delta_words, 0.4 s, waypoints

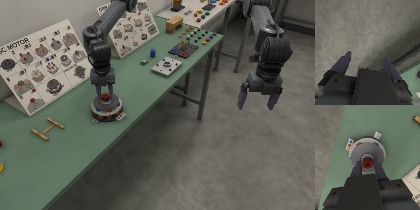R -204 692 863, 0 100 0, -99 -1 -10, 38. L 354 570 674, 0 100 0, -100 0 0, 94. Base. Camera 788, 2 65 76, 100 -3 0

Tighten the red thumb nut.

R right 0 ccw 46 L right 0 B500500500
